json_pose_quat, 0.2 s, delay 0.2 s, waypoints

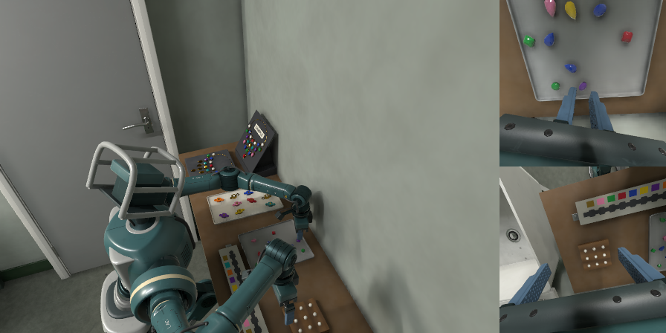R 353 -326 237, 0 0 -100, 0 100 0, 110. L 571 11 50, 0 -1 -100, 28 96 0, 22. Base. Camera 157 -792 1124, 21 75 -63, 95 -31 -5
{"right": {"position": [0.353, -0.326, 0.237], "rotation": [0.000, 0.000, 1.000, 0.000], "gripper": 0.110}, "left": {"position": [0.571, 0.011, 0.050], "rotation": [0.001, 0.141, 0.990, -0.003], "gripper": 0.022}, "base": [0.000, 0.000, 0.000]}

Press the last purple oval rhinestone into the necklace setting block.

{"left": {"position": [0.571, 0.011, 0.024], "rotation": [0.001, 0.128, 0.992, -0.003]}}
